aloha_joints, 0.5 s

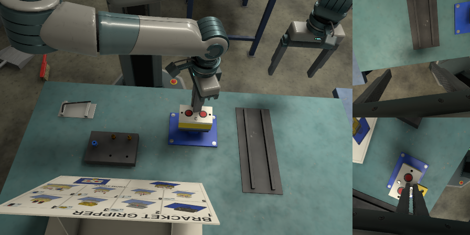R joints 101 8 -102 94 -80 79 -4, 568 56 119, 0 -1 -100, -100 5 0, 9. L joints 94 61 -85 110 -86 97 29, 555 367 165, 0 0 -100, -34 -94 0, 112. Torso joints 708. Base. Camera 946 -146 756, -48 18 -86, 29 95 3
[1.633, 1.059, -1.478, 1.914, -1.495, 1.696, 0.513, 0.87, 1.762, 0.143, -1.781, 1.636, -1.396, 1.384, -0.067, 0.07, 0.708, 0.000, 0.000, 0.000]

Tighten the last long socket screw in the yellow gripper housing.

[1.632, 1.059, -1.479, 1.914, -1.495, 1.695, 0.512, 0.87, 1.818, 0.130, -1.857, 1.635, -1.337, 1.311, 1.081, 0.00, 0.708, 0.000, 0.000, 0.000]
